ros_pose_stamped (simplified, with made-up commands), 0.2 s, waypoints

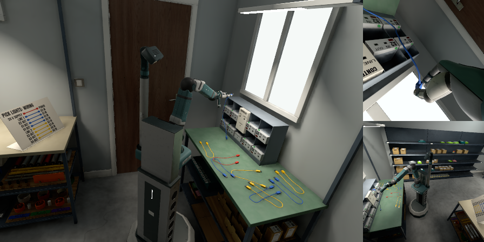R 692 -119 459, 72 -69 7, 69 70 -18, 4, tips 19 32 124, 16 58 126, 6 45 62. Base. Camera -932 -608 918, 79 46 -41, 53 -84 10
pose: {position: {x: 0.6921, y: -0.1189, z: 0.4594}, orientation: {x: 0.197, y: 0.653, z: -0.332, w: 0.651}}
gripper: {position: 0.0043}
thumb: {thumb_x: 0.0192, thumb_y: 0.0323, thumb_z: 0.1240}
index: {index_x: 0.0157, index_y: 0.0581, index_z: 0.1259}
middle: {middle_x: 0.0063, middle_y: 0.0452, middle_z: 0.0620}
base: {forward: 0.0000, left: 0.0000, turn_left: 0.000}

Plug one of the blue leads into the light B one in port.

pose: {position: {x: 0.6853, y: -0.0919, z: 0.4223}, orientation: {x: 0.194, y: 0.678, z: -0.309, w: 0.638}}
gripper: {position: 0.0000}
thumb: {thumb_x: 0.0187, thumb_y: 0.0420, thumb_z: 0.1211}
index: {index_x: 0.0169, index_y: 0.0479, index_z: 0.1225}
middle: {middle_x: 0.0063, middle_y: 0.0452, middle_z: 0.0619}
